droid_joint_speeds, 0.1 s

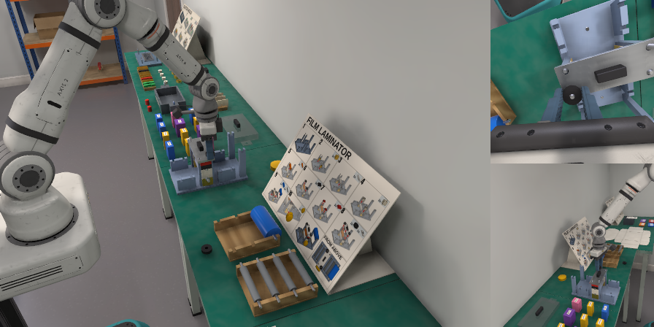R joints -16 34 108 0 38 34, 552 144 128, 0 0 -100, 30 95 0, 28. Torso joints 537. Base. Camera 205 -889 789, 35 76 -55, 90 -43 -3

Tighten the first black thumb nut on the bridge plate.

[0.00, 0.00, 0.00, 0.00, 0.00, 2.23, 0.83, 0.000, 0.000, 0.000, 0.00]
